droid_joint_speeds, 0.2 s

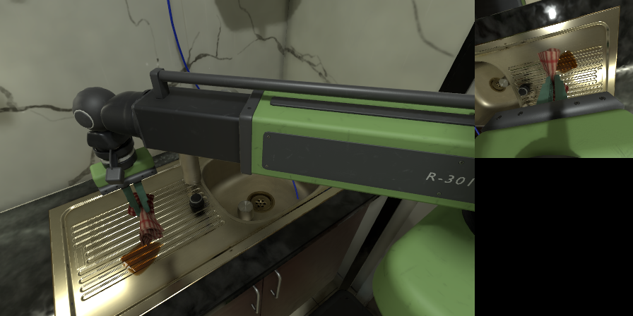R joints -41 138 0 -90 41, 544 433 1031, 0 0 -100, -1 100 0, 7. Torso joints 787. Camera 104 435 1479, 66 -41 -63, -54 -84 -3

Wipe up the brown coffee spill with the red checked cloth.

[0.00, -0.001, 0.00, 0.00, 0.00, 0.96, -0.094]
